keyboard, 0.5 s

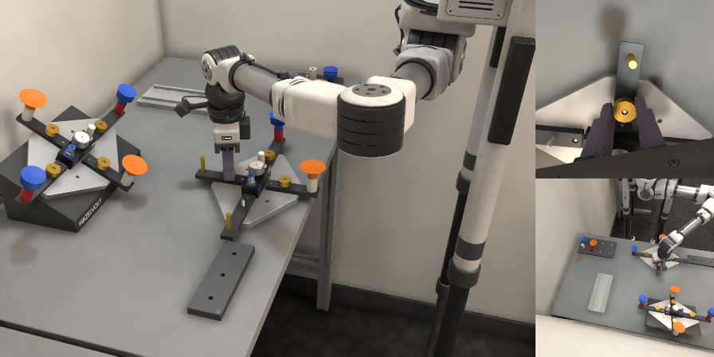R -83 674 1027, 0 100 0, -6 0 100, 24. Base. Camera 1573, 0 56 83, 100 1 0

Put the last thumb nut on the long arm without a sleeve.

> d1 r9 w3 z12
